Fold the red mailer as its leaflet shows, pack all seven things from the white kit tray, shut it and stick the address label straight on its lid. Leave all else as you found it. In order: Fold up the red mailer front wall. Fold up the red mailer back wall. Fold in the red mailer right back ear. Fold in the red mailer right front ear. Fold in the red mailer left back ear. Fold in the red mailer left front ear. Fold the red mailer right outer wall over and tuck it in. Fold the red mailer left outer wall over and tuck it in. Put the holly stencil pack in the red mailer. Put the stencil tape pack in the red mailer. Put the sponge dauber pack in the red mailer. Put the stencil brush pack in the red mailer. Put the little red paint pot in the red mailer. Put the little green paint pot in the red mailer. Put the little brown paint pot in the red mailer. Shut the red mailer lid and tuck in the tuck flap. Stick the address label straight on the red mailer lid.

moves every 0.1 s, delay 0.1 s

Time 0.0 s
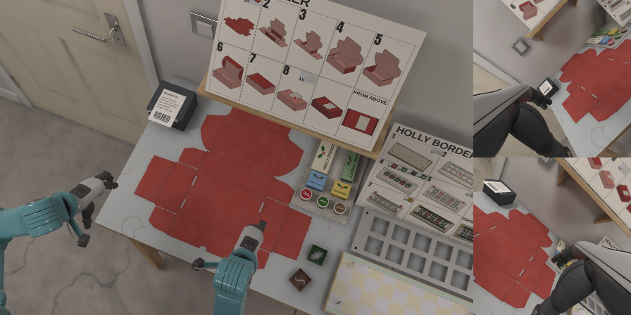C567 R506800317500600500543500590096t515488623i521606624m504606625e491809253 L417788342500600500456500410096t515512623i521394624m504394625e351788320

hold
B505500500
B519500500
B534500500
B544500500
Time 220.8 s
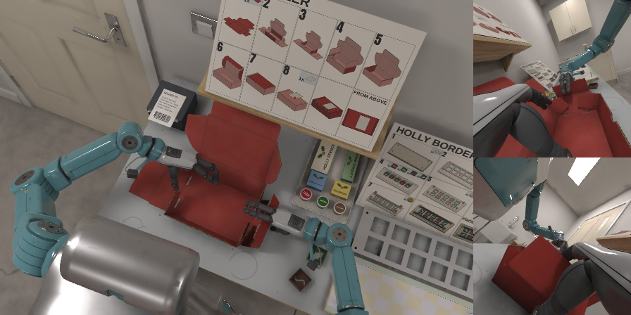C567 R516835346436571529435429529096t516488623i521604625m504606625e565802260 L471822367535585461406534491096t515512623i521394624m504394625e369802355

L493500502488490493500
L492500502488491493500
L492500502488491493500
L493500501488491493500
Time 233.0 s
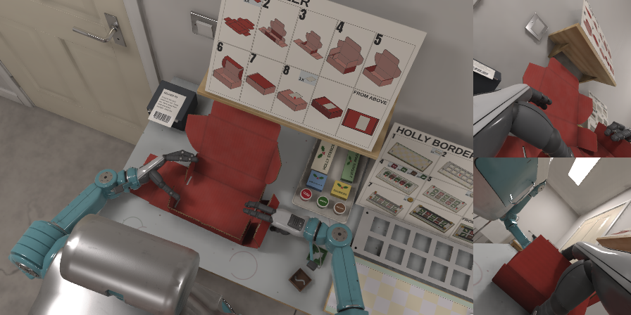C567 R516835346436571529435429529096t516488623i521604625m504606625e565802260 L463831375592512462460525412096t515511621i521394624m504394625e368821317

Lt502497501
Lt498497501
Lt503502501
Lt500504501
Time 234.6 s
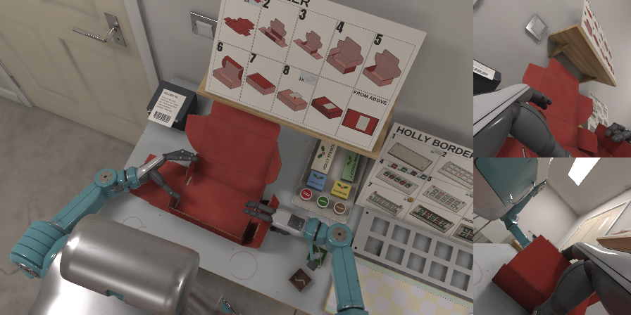C567 R516835346436571529435429529096t516488623i521604625m504606625e565802260 L463831376592512462460524412096t515511623i521394624m504394625e368820317

Lt496501499
R495496502 L500502498501500499500t496500500
R487491505e502497503 L501502498502500499500t496499500
R486489505500500501500 L502503498502500499500t496499500
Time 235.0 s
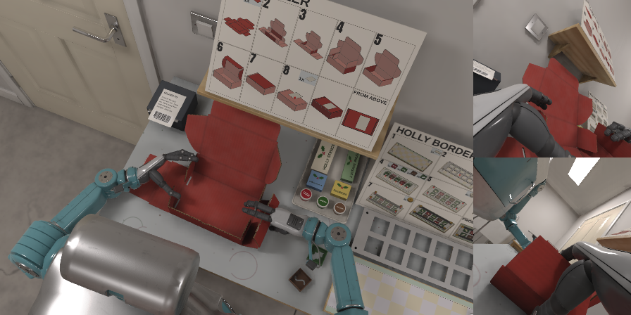C567 R515834347436571529435429529096t516488623i521604625m504606625e565802260 L463831375592512462460525412096t516509623i521394624m504394625e368820317

R492490503501501503500 L502503498502500499500t496499500
R495492502502501504500 L501502498502500499500
R496493502502500505500 Lt496501499
R495493503503500505500
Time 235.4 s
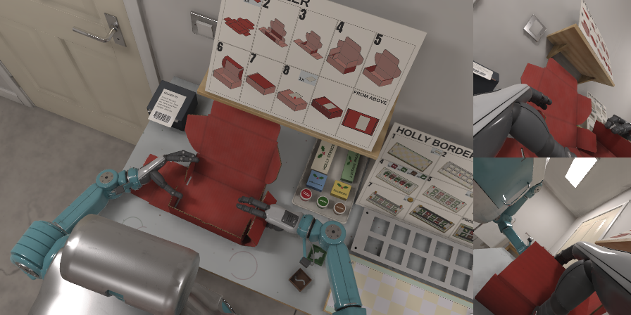C567 R511830348433568531438426528096t516488623i521604625m504606625e565802260 L464831375592512462460527412096t516505624i521394624m504394625e369821316

R495494503503500506500
R494494503503500506500
R493495503502500505500
R493496503502500505500
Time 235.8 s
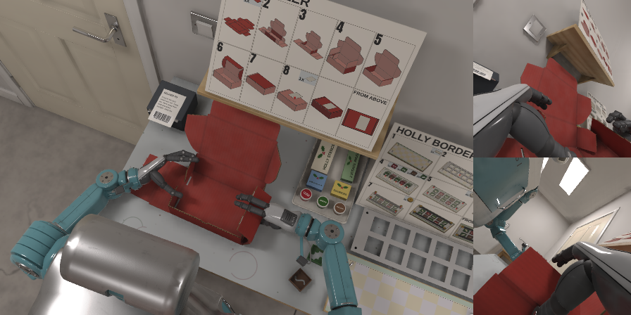C567 R509827349428561533445421525096t516487623i521604625m504606625e563805261 L464831375592512462460527412095t516504624i521394624m504394625e369821316

R494498503502500505500
R495499502t499502501
R495499502501500501500
R496500502
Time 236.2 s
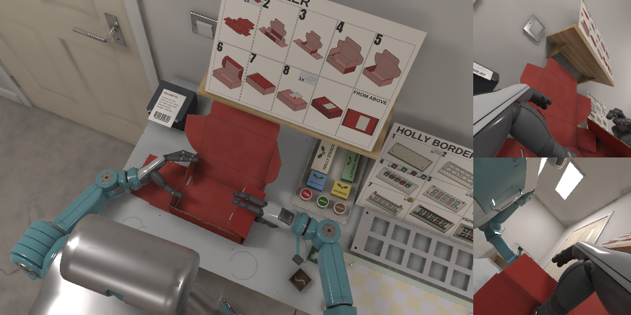C567 R506826350425556534449417523096t515486622i521604625m504606625e560807262 L464831375592512462460527412095t516504624i521394624m504394625e369821316

R498500501t500504501
hold
hold
hold
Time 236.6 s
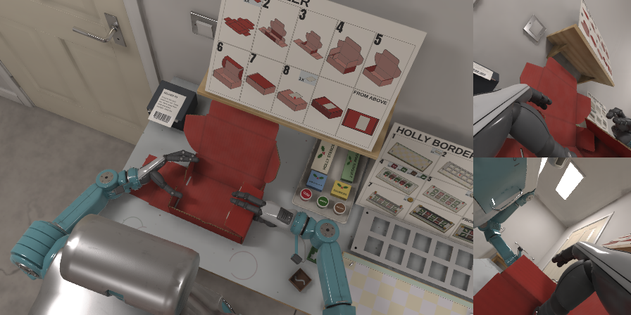C567 R506826350425556535449417523096t514488623i521604625m504606625e560807262 L464831375592512462460527412095t516505624i521394624m504394625e369821316

Rt501503500
hold
Rt501503500
Rt501504501 Lt496502499
Rt501504501
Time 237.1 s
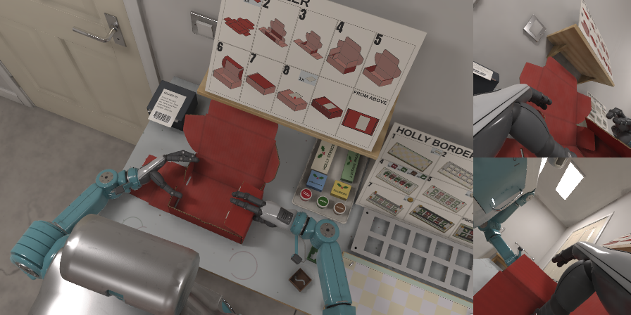C567 R506826351425556535449417523096t515489622i521604625m504606625e560807262 L463831375592512462460527412096t516505624i521394624m504394625e369821316

hold
Rt501504501
hold
Rt501503501
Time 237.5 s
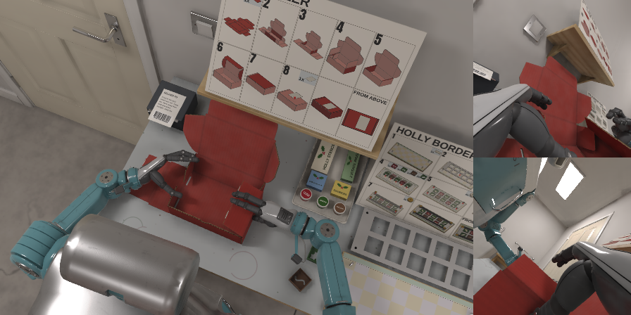C567 R506826351425556535449417523096t515491623i521604625m504606625e560807262 L463831375592512462460527412095t517505623i521394624m504394625e369821316

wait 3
Rt501502500
hold
hold
Rt501502501
Rt501502501
hold
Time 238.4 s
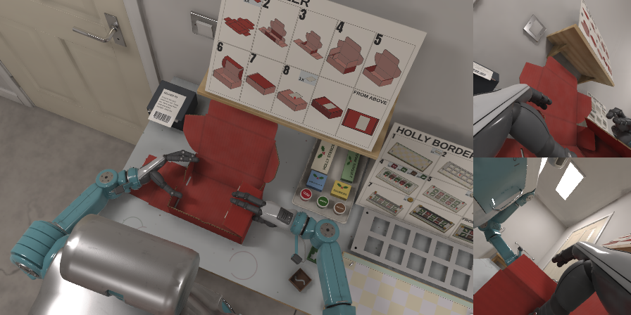C567 R506826351425556535449417523096t516491623i521604625m504606625e560807262 L464831375592512462460527412095t517505623i521394624m504394625e369821316

hold
hold
Rt500502500
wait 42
R501503499t500507503i500498501m500498500
R503506499t499507502i500493501m500493500
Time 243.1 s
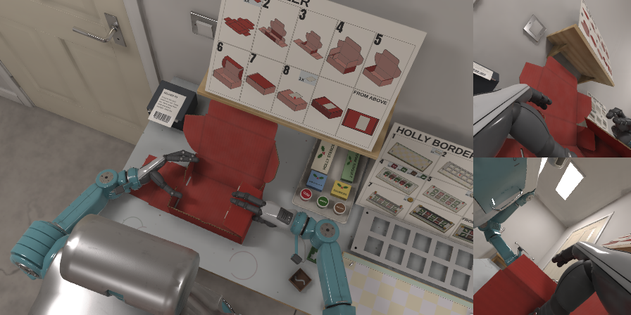C567 R506826350425556535449417523096t516491623i521604625m504606625e560807262 L464831375592512462460527412096t517505623i521394624m504394625e369821316

R504508499t500505502i500488501m500488500
R504508499500499500500t500501500i500489500m500488500
R505508499i500491499m500488500
R505507499i500491500m500488500
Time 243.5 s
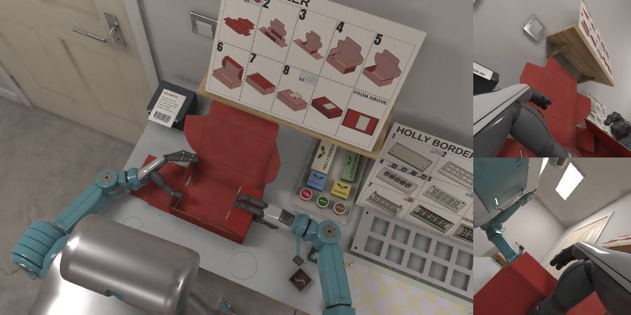C567 R507829350425556534449417523083t515495625i521592626m504595625e559808262 L464831375592512462460527412096t517505623i521394624m504394625e369821316

R503505499t500507501i500500501m500501500
Ri500502501m500504500
R498501501498500495500t500511501i500499500m500501500
R496501502495500490500e512488501
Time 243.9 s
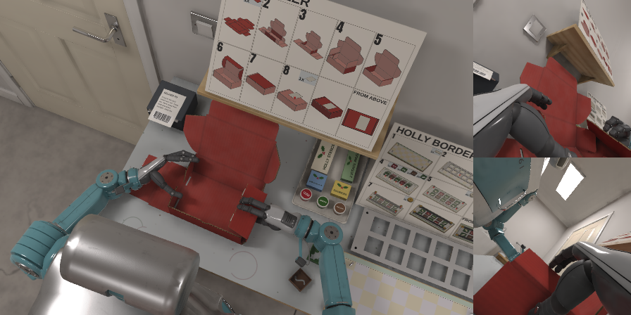C567 R509831349425556534449417523077t515498625i521589626m504590626e559808262 L464831375592512462460527412096t517505623i521394624m504394625e369821316

R495501503494500487500
R495501502494500487500
R495501502494500487500i500498500m500499500
R495501502494500487500t500503500
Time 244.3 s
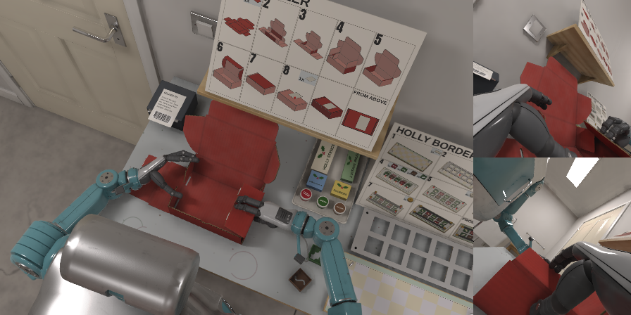C567 R508832350435570529436429529068t515504625i521586626m504588625e564803263 L464831375592512462460527412096t517505623i521394624m504394625e369821316

R496502502494500487500i500498500m500498500
R496503502495500488500t500504500i500497500
R498503501497500492500t500504500i500496500m500496500
Rt500505500i500494500m500495500
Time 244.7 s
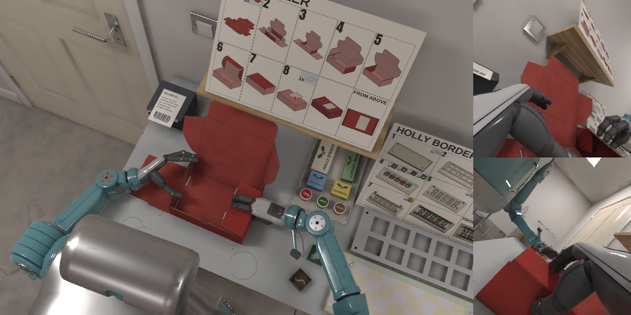C567 R506832351449583523424444533065t515507625i521586626m504589625e568797267 L464831375592512462460527412096t517505623i521394624m504394625e369821316

Rt500505500i500493500m500494500
Rt500504499
Rt500500499i500496500m500495500
Rt500501500i500495500
Rt500502500i500494500m500493500
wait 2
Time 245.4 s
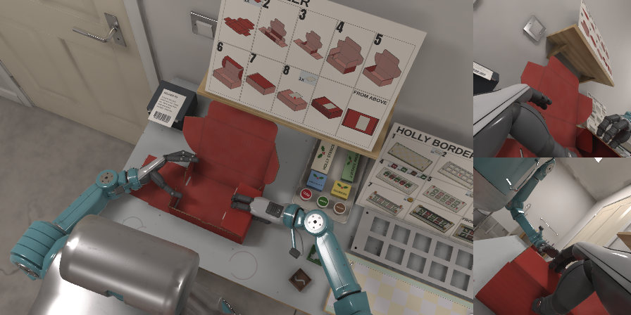C567 R506832351451584523423446534061t515510625i521585626m504588625e568797267 L464831375592512462460527412095t517505623i521394624m504394625e369821316

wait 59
R502504499501499505500 L500505499496500500500
R504503498503499509500 L500507499492499500500
R504502499503500507500t500503499i500495499m500494499
R502501500501500503500t500504499i500495499m500495499 L500504498498500500500
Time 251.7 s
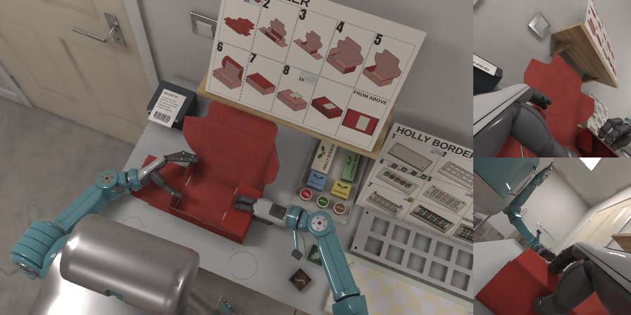C567 R507832350444579525427439532055t515511625i521581626m504583625e567799266 L464832375592509462461520410095t517504623i521394624m504394625e368821316

Rt500505500i500495500m500495500
Rt500505500i500495500m500496500
Rt500506500m500496500 L500503499501500499500
Ri500495500m500496500
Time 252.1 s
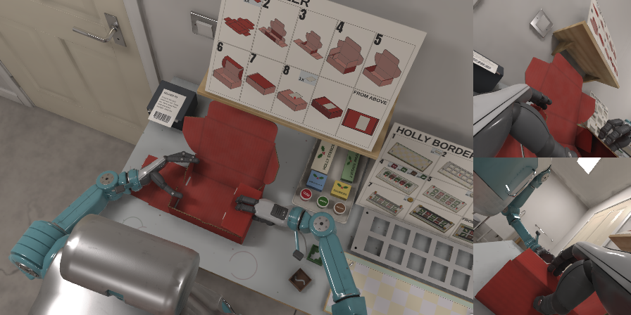C567 R507832350443578525428438531049t515513624i521576625m504579625e566800265 L464832375592509462461519410095t517504624i521394624m504394625e368821316

R499501500i500497500
Rt500503500
Rt500502500i500499500
hold
Rt500502500m500498500
Rt500501500
Ri500500499
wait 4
Rt500501500i500500501m500499500 L498503495t497491502i500504501m500504500
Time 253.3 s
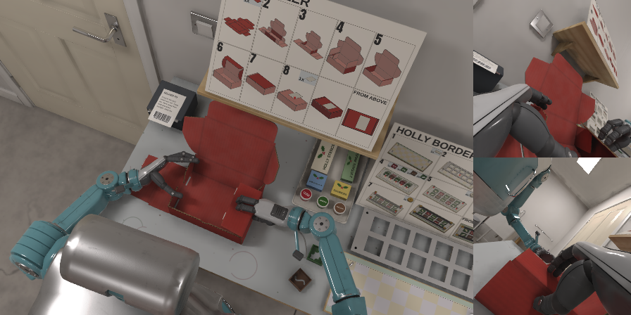C567 R507832350443578525428438531048t515513625i521575625m504577625e566800265 L464832375592509462461520410095t518504624i521394624m504394625e368821316

L497504492t497487501i500509501m500510500
L496505490501500499500t497488500i500513501m500513500
L496504491i500512500m500500501
L496505491500500499500t496501500i500511500
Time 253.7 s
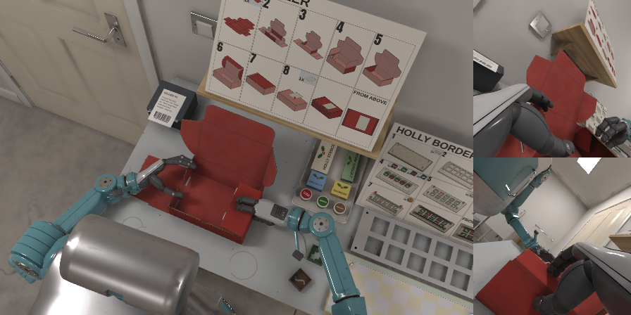C567 R507832350443578525428438531048t515513625i521575626m504577625e566800265 L462833372592508462461520410069t519489625i521406626m504403625e368821314

L497505491500500499500t496506500i500499500m500502500
L498505493t496502500i500500501m500508500
Lt495496499i500502500m499510499
Lt495494499i500506500m499507500
